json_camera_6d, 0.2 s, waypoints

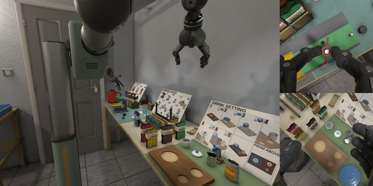R 215 -136 571, 22 64 74, 94 6 -33, 79, tips 0 -49 145, 23 47 146, 0 47 147, -23 48 147. L -232 -56 1516, 49 86 13, -15 23 -96, 8, tips 0 14 144, 23 -79 145, 0 -12 145, -23 -78 145. Base. Camera 1296, -1 -98 -19
{"right": {"position": [0.215, -0.136, 0.571], "rotation": [0.255, -0.765, 0.592, 0.942, 0.059, -0.329], "gripper": 0.079, "thumb": [0.000, -0.049, 0.145], "index": [0.023, 0.047, 0.146], "middle": [0.000, 0.047, 0.147], "ring": [-0.023, 0.048, 0.147]}, "left": {"position": [-0.232, -0.056, 1.516], "rotation": [0.857, -0.458, -0.236, -0.145, 0.225, -0.963], "gripper": 0.008, "thumb": [0.000, 0.014, 0.144], "index": [0.023, -0.079, 0.145], "middle": [0.000, -0.012, 0.145], "ring": [-0.023, -0.078, 0.145]}, "base": [0.000, 0.000, 0.000]}

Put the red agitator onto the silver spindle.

{"right": {"position": [0.215, -0.136, 0.572], "rotation": [0.255, -0.766, 0.591, 0.942, 0.060, -0.329], "gripper": 0.079, "thumb": [0.000, -0.049, 0.145], "index": [0.023, 0.047, 0.146], "middle": [0.000, 0.047, 0.147], "ring": [-0.023, 0.047, 0.147]}, "left": {"position": [-0.233, -0.019, 1.523], "rotation": [0.857, -0.458, -0.235, -0.144, 0.226, -0.964], "gripper": 0.000, "thumb": [0.000, 0.004, 0.140], "index": [0.023, -0.078, 0.145], "middle": [0.000, 0.005, 0.138], "ring": [-0.023, -0.078, 0.145]}, "base": [0.000, 0.000, 0.000]}
